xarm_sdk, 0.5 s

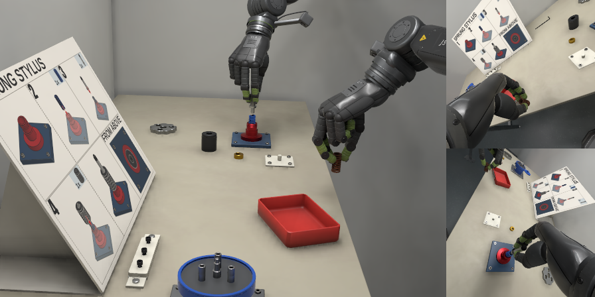R 505 -200 109, 0 1 -100, 50 87 1, 4, tips 15 35 124, 23 54 125, 7 55 126, -10 42 58, -22 41 52. L 413 142 91, 0 0 -100, -100 0 0, 8, tips 15 -34 124, 24 -56 125, 6 -58 125, -10 -43 56, -22 -42 51. Base. Camera 729 1066 427, -12 -94 -33, -99 11 3
right.set_servo_cartesian([505.5, -200.4, 108.7, 179.6, -0.3, 149.9])
right.set_gripper_position(38)
right.move_thumb(14.8, 35.2, 124.1)
right.move_index(23.3, 54.2, 125.5)
right.move_middle(6.8, 55.0, 125.6)
right.move_ring(-9.9, 42.5, 57.5)
right.move_little(-21.9, 41.5, 52.2)
left.set_servo_cartesian([413.3, 141.8, 91.0, 180.0, 0.2, -90.2])
left.set_gripper_position(71)
left.move_thumb(14.9, -34.3, 124.1)
left.move_index(23.8, -56.2, 125.3)
left.move_middle(6.1, -58.3, 125.0)
left.move_ring(-9.8, -43.3, 56.3)
left.move_little(-22.2, -41.9, 50.9)
base.move(0.0, 0.0, 0.0)

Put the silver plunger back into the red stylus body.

right.set_servo_cartesian([506.3, -200.8, 106.2, 178.5, -0.3, 150.0])
right.set_gripper_position(0)
right.move_thumb(14.0, 41.7, 122.2)
right.move_index(22.6, 51.5, 124.5)
right.move_middle(5.9, 51.4, 123.4)
right.move_ring(-9.9, 42.6, 57.4)
right.move_little(-21.6, 41.4, 52.7)
left.set_servo_cartesian([413.2, 141.8, 91.1, 180.0, 0.2, -90.2])
left.set_gripper_position(0)
left.move_thumb(15.5, -42.1, 122.1)
left.move_index(23.6, -54.2, 124.6)
left.move_middle(5.8, -53.9, 123.1)
left.move_ring(-9.9, -42.9, 56.5)
left.move_little(-21.9, -41.9, 50.9)
